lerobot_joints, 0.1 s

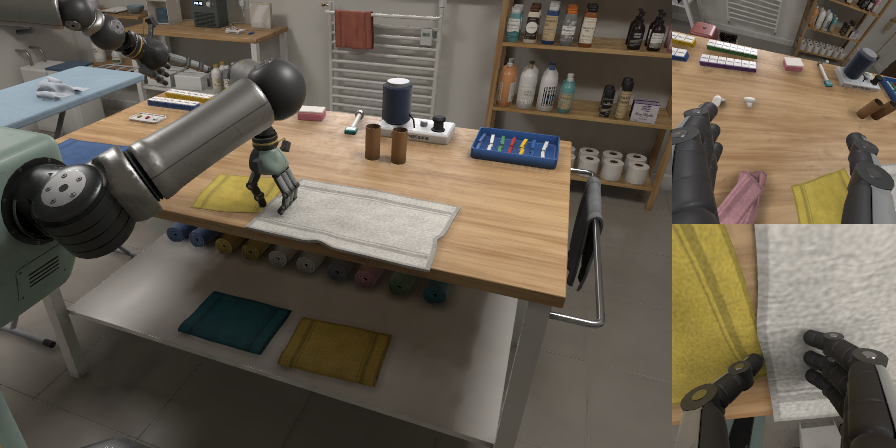R joints -64 146 61 90 -79 19 -128, 580 -256 860, 0 -6 -100, 1 -100 6, 41, tips 0 -31 145, 23 28 146, 0 28 146, -23 29 146. L joints 138 24 -125 96 -42 -8 -105, 738 75 1111, 81 -20 -55, -11 -97 20, 126, tips 0 76 145, 23 -74 147, 0 -74 147, -23 -74 147. Torso joints 582. Camera -398 -818 1466, 80 32 -51, 37 -93 -1
{"right_j1.pos": -63.8, "right_j2.pos": 146.0, "right_j3.pos": 61.0, "right_j4.pos": 90.0, "right_j5.pos": -79.1, "right_j6.pos": 19.1, "right_j7.pos": -128.3, "right_grip.pos": 33, "right_thumb_x.pos": 0.0, "right_thumb_y.pos": -31.2, "right_thumb_z.pos": 145.0, "right_index_x.pos": 23.0, "right_index_y.pos": 28.3, "right_index_z.pos": 146.5, "right_middle_x.pos": 0.0, "right_middle_y.pos": 27.9, "right_middle_z.pos": 146.3, "right_ring_x.pos": -23.0, "right_ring_y.pos": 29.5, "right_ring_z.pos": 146.2, "left_j1.pos": 137.5, "left_j2.pos": 24.0, "left_j3.pos": -124.5, "left_j4.pos": 96.3, "left_j5.pos": -41.9, "left_j6.pos": -7.9, "left_j7.pos": -105.0, "left_grip.pos": 100, "left_thumb_x.pos": 0.0, "left_thumb_y.pos": 75.7, "left_thumb_z.pos": 144.9, "left_index_x.pos": 23.0, "left_index_y.pos": -74.1, "left_index_z.pos": 146.5, "left_middle_x.pos": 0.0, "left_middle_y.pos": -74.1, "left_middle_z.pos": 146.5, "left_ring_x.pos": -23.0, "left_ring_y.pos": -74.1, "left_ring_z.pos": 146.5, "t1.pos": 582.5}

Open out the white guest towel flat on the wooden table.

{"right_j1.pos": -62.8, "right_j2.pos": 146.1, "right_j3.pos": 59.1, "right_j4.pos": 90.4, "right_j5.pos": -78.0, "right_j6.pos": 19.8, "right_j7.pos": -128.0, "right_grip.pos": 27, "right_thumb_x.pos": 0.0, "right_thumb_y.pos": -26.2, "right_thumb_z.pos": 145.0, "right_index_x.pos": 23.0, "right_index_y.pos": 23.3, "right_index_z.pos": 146.5, "right_middle_x.pos": 0.0, "right_middle_y.pos": 23.9, "right_middle_z.pos": 146.3, "right_ring_x.pos": -23.0, "right_ring_y.pos": 25.5, "right_ring_z.pos": 146.2, "left_j1.pos": 137.6, "left_j2.pos": 23.9, "left_j3.pos": -124.5, "left_j4.pos": 96.2, "left_j5.pos": -41.9, "left_j6.pos": -7.8, "left_j7.pos": -105.0, "left_grip.pos": 100, "left_thumb_x.pos": 0.0, "left_thumb_y.pos": 75.8, "left_thumb_z.pos": 144.9, "left_index_x.pos": 23.0, "left_index_y.pos": -74.1, "left_index_z.pos": 146.5, "left_middle_x.pos": 0.0, "left_middle_y.pos": -74.1, "left_middle_z.pos": 146.5, "left_ring_x.pos": -23.0, "left_ring_y.pos": -74.1, "left_ring_z.pos": 146.5, "t1.pos": 581.6}
